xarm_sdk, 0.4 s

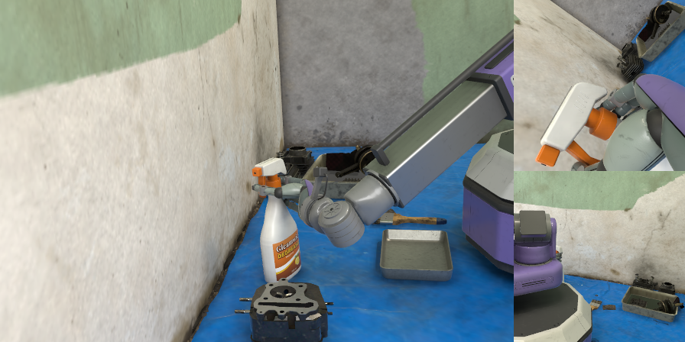R 421 604 219, 87 48 9, 48 -87 -9, 56, tips 17 11 122, 21 84 123, 4 79 123, -12 84 120, -27 97 101. Camera -545 1281 591, 80 -54 -28, -58 -82 -7
arm.set_servo_cartesian([421.1, 604.0, 219.4, -44.5, -82.8, -106.6])
arm.set_gripper_position(511)
arm.move_thumb(17.2, 10.6, 122.4)
arm.move_index(21.3, 83.7, 123.0)
arm.move_middle(3.8, 79.4, 122.9)
arm.move_ring(-12.3, 83.6, 119.7)
arm.move_little(-27.2, 97.1, 100.8)

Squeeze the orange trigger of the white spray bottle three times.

arm.set_servo_cartesian([420.2, 604.5, 212.2, -47.4, -83.0, -103.7])
arm.set_gripper_position(535)
arm.move_thumb(13.0, 8.6, 122.5)
arm.move_index(20.0, 83.2, 123.0)
arm.move_middle(3.8, 81.0, 122.9)
arm.move_ring(-12.7, 84.3, 119.7)
arm.move_little(-28.1, 98.1, 100.5)
